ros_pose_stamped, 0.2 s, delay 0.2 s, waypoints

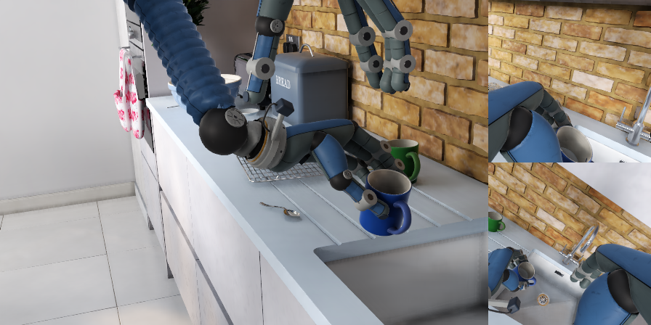R 685 -287 357, 0 0 -100, 100 0 0, 154, tips 26 -17 196, 37 167 198, 7 168 200, -22 168 194. L 872 -132 119, 61 -42 -67, -71 -67 -21, 70, tips 26 -26 198, 36 -121 200, 7 -123 200, -22 -119 193. Camera 360 -1053 496, 25 92 -29, 96 -28 -6
right_pose: {position: {x: 0.6849, y: -0.2870, z: 0.3571}, orientation: {x: -0.707, y: -0.707, z: 0.001, w: 0.001}}
right_gripper: {position: 0.1536}
right_thumb: {thumb_x: 0.0264, thumb_y: -0.0172, thumb_z: 0.1964}
right_index: {index_x: 0.0371, index_y: 0.1670, index_z: 0.1985}
right_middle: {middle_x: 0.0070, middle_y: 0.1678, middle_z: 0.1996}
right_ring: {ring_x: -0.0221, ring_y: 0.1684, ring_z: 0.1937}
left_pose: {position: {x: 0.8716, y: -0.1319, z: 0.1194}, orientation: {x: 0.824, y: -0.398, z: 0.399, w: 0.063}}
left_gripper: {position: 0.0700}
left_thumb: {thumb_x: 0.0258, thumb_y: -0.0263, thumb_z: 0.1979}
left_index: {index_x: 0.0364, index_y: -0.1210, index_z: 0.1999}
left_middle: {middle_x: 0.0066, middle_y: -0.1234, middle_z: 0.1997}
left_ring: {ring_x: -0.0219, ring_y: -0.1185, ring_z: 0.1932}

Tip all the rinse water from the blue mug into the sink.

right_pose: {position: {x: 0.6852, y: -0.2869, z: 0.3570}, orientation: {x: -0.707, y: -0.707, z: 0.001, w: 0.000}}
right_thumb: {thumb_x: 0.0263, thumb_y: -0.0172, thumb_z: 0.1964}
left_pose: {position: {x: 0.8724, y: -0.1299, z: 0.1213}, orientation: {x: 0.823, y: -0.398, z: 0.401, w: 0.067}}
left_gripper: {position: 0.0550}
left_thumb: {thumb_x: 0.0273, thumb_y: -0.0494, thumb_z: 0.1941}
left_index: {index_x: 0.0362, index_y: -0.1064, index_z: 0.1977}
left_middle: {middle_x: 0.0070, middle_y: -0.1165, middle_z: 0.1984}
left_ring: {ring_x: -0.0217, ring_y: -0.1164, ring_z: 0.1928}
